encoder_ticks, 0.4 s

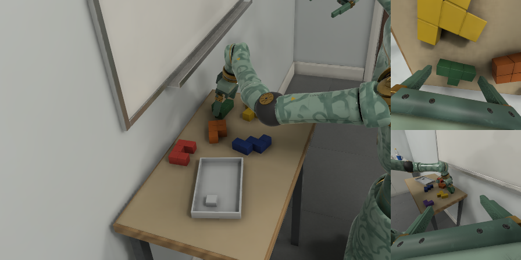R joints 2 51 55 122 -89 93 -78, 428 -377 1017, 60 75 -28, 80 -55 26, 110. L joints 89 4 -71 64 86 -103 81, 672 6 791, 30 -4 -95, 11 99 0, 110. Torso joints 174. Base. Camera 147 1124 1600, 41 -69 -59, -90 -43 -11
2071,2633,2671,3437,1038,3107,1161,110,3063,2093,1239,2775,3022,871,2975,110,174,0,0,2048

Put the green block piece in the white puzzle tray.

2071,2632,2671,3437,1038,3107,1161,110,3053,2094,1236,2777,3006,887,2970,110,174,0,0,2048
